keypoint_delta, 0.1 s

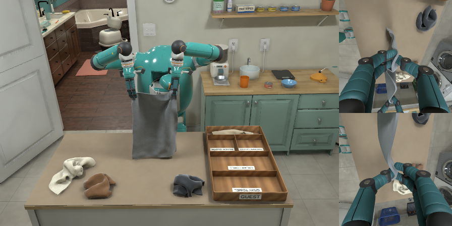R -206 681 1431, 11 98 -17, 0 -17 -99, 0, tips 0 -7 146, 12 6 147, -12 3 146. L 2 681 1431, -12 99 -12, 1 -12 -99, 0, tips 0 6 143, 12 -6 145, -12 -7 145. Base. Camera 1878, -2 48 87, 100 3 0

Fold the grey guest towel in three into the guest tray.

R500497501500500495500499495t500526484i500480489m500482490 L501497502499499494499500494t500482490i500514493m500514493 B500500500
